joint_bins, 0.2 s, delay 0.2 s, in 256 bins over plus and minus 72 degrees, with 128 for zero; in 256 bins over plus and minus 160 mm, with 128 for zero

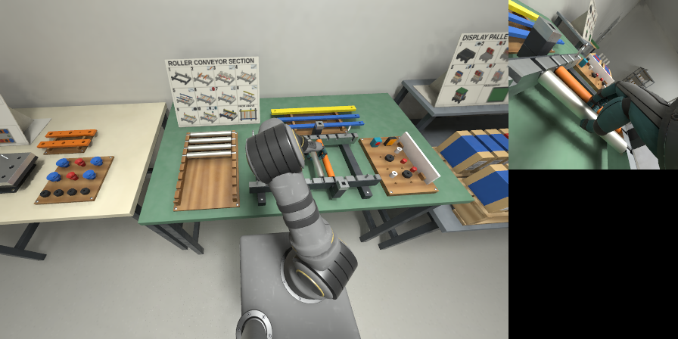R joints -40 39 -43 109 -38 52 122, 460 -129 873, 0 -30 -95, -2 -95 30, 20, tips 12 23 104, 20 55 106, 6 55 105. Torso joints 505. Base. Camera 11 154 1466, 57 -4 -82, -7 -100 0

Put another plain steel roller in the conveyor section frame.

128 128 128 128 128 128 128 79 127 116 131 129 136 130 129 135 130 128 128 128 128
